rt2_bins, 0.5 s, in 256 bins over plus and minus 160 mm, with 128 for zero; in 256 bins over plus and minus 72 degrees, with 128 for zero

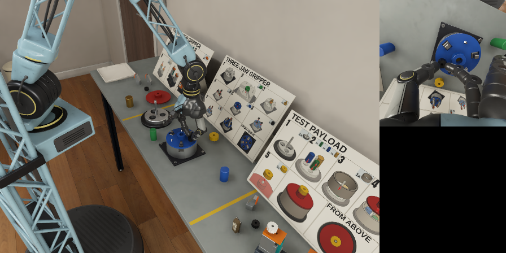R 426 -369 103, 0 0 -100, 10 99 0, 11, tips 0 -19 175, 30 117 164, 0 15 177, -30 119 162. Camera -240 -891 784, 62 49 -61, 63 -78 0

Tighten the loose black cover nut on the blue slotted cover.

0 128 128 128 128 127 30 255 128 128 128 128 124 131 128 128 128 128 127 129
